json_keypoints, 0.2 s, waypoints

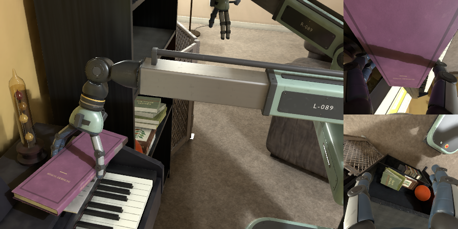R 512 -499 487, 0 0 -100, -50 87 -1, 126, tips 0 -75 146, 12 74 147, -12 74 147. L 791 317 371, 20 37 -91, -95 29 -9, 123, tips 0 77 144, 12 -66 147, -12 -61 147. Camera 431 952 954, 15 -84 -53, -98 -20 4
{"right": {"points": [511.1, -498.7, 607.4, 547.8, -562.6, 487.8, 475.3, -435.8, 487.0], "thumb": [0.0, -74.9, 145.6], "index": [11.5, 73.6, 146.7], "middle": [-11.5, 73.6, 146.7]}, "left": {"points": [767.1, 272.7, 479.7, 722.5, 337.4, 364.2, 859.0, 296.2, 377.1], "thumb": [0.0, 76.7, 144.1], "index": [11.5, -65.9, 146.6], "middle": [-11.5, -61.2, 147.5]}}

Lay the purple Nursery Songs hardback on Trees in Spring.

{"right": {"points": [510.8, -498.8, 607.5, 547.5, -562.7, 487.9, 475.0, -435.9, 487.1]}, "left": {"points": [766.4, 272.8, 485.1, 729.0, 335.4, 370.3, 851.2, 298.5, 381.9], "thumb": [0.0, 65.0, 148.4], "index": [11.5, -66.0, 146.5], "middle": [-11.5, -40.9, 149.2]}}
